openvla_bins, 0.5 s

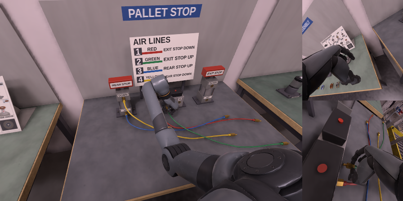R 97 67 793, -25 69 68, 96 28 7, 3, tips 17 32 107, 25 58 109, 6 45 63, -14 43 56. L -512 189 284, 0 74 67, 47 59 -65, 38, tips 17 -9 123, 27 -84 125, 6 -44 75, -13 -40 67. Base. Head -28 42. Camera 619, 0 -74 -67

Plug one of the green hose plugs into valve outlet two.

126 122 132 128 128 128 0 128 128 128 128 128 128 128 128 128 128 128 128 128 128 128 128 128 128 102 128 128 128 128 128 128 128 128 128 128 128 128 128 128 128 128 128
